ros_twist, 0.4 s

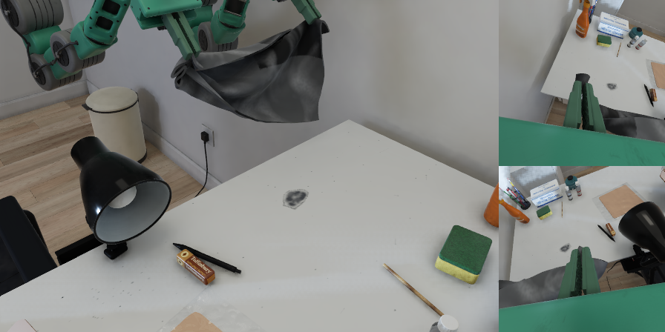R 612 -49 1022, 76 8 -64, 10 -99 0, 5. L 559 264 1023, 74 18 -64, 24 -97 0, 5. Base. Camera 1254 -323 1290, -69 42 -58, 51 86 0

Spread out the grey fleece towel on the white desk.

right_twist: {linear: {x: 0.004, y: -0.027, z: 0.000}, angular: {x: 0.00, y: 0.00, z: 0.00}}
right_gripper: {position: 0.000}
left_twist: {linear: {x: -0.004, y: 0.027, z: -0.001}, angular: {x: 0.00, y: 0.00, z: 0.00}}
left_gripper: {position: 0.007}
cmd_vel: {linear: {x: 0.000, y: 0.000}, angular: {z: 0.000}}
